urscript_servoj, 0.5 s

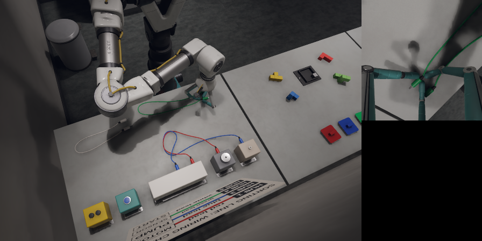R joints 81 26 -94 132 73 -91 -76, 394 27 -21, 0 0 -100, -100 -4 0, 13, tips 0 -13 167, 11 7 168, -11 7 168. Torso joints 280. Base. Camera 815 -343 910, -36 23 -90, 45 89 5
servoj([1.4139, 0.4493, -1.6475, 2.2987, 1.2701, -1.5845, -1.3268])
rq_move(236)
set_thumb([0.000, -0.013, 0.167])
set_index([0.011, 0.007, 0.168])
set_middle([-0.011, 0.007, 0.168])
set_torso([0.280])
set_base([0.000, 0.000, 0.0000])

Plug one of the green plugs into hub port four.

servoj([1.4102, 0.4505, -1.6514, 2.3003, 1.2673, -1.5831, -1.3249])
rq_move(255)
set_thumb([0.000, 0.000, 0.159])
set_index([-0.004, -0.003, 0.159])
set_middle([0.004, -0.002, 0.158])
